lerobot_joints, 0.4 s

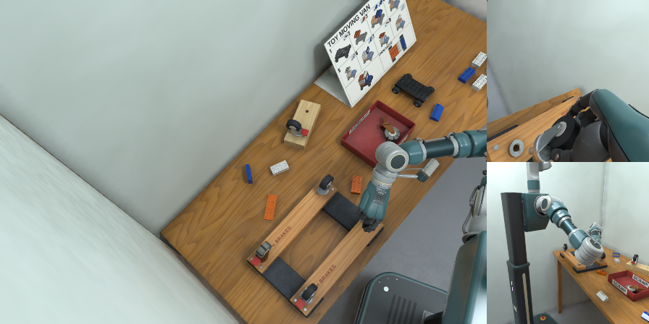R joints -16 58 1 131 95 -69 -74, 312 -154 162, 20 20 -96, -17 97 17, 31, tips 16 17 124, 16 79 125, 6 46 63, -10 43 56, -22 41 51. Torso joints 759. Base. Camera 358 271 1413, 28 -34 -90, -91 -38 -14
{"j1.pos": -15.6, "j2.pos": 57.5, "j3.pos": 1.2, "j4.pos": 131.0, "j5.pos": 94.6, "j6.pos": -69.2, "j7.pos": -74.0, "grip.pos": 32, "thumb_x.pos": 16.2, "thumb_y.pos": 16.6, "thumb_z.pos": 124.3, "index_x.pos": 16.5, "index_y.pos": 78.7, "index_z.pos": 125.5, "middle_x.pos": 6.0, "middle_y.pos": 45.5, "middle_z.pos": 62.6, "ring_x.pos": -9.9, "ring_y.pos": 42.7, "ring_z.pos": 55.9, "little_x.pos": -21.8, "little_y.pos": 41.4, "little_z.pos": 51.1, "t1.pos": 758.8, "forward.pos": 0.0, "left.pos": 0.0, "turn_left.pos": 0.0}

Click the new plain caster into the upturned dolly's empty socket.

{"j1.pos": -15.2, "j2.pos": 57.4, "j3.pos": 0.1, "j4.pos": 131.1, "j5.pos": 94.5, "j6.pos": -69.6, "j7.pos": -74.7, "grip.pos": 16, "thumb_x.pos": 19.6, "thumb_y.pos": 58.6, "thumb_z.pos": 110.3, "index_x.pos": 20.0, "index_y.pos": 37.7, "index_z.pos": 111.6, "middle_x.pos": 6.0, "middle_y.pos": 45.6, "middle_z.pos": 62.6, "ring_x.pos": -10.0, "ring_y.pos": 42.6, "ring_z.pos": 55.8, "little_x.pos": -21.1, "little_y.pos": 40.5, "little_z.pos": 51.8, "t1.pos": 758.9, "forward.pos": 0.0, "left.pos": -0.1, "turn_left.pos": 0.0}
